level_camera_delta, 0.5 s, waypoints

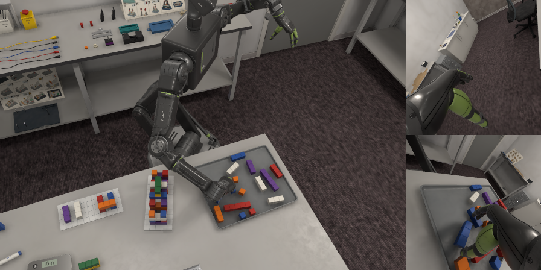R 164 1409 709, 0 100 0, 54 0 84, 83, tips 15 -2 124, 24 96 126, 7 96 126, -10 40 66, -21 39 59. L 473 1103 1419, 0 100 0, -91 0 42, 96, tips 15 12 123, 21 -106 124, 4 -106 125, -13 -107 122, -28 -104 102. Base. Camera 1469, 5 81 59, 100 -6 0

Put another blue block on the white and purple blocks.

R498532500499500500500t500501500i500500500m500500500r500500500l500500500 L500500500500500500500
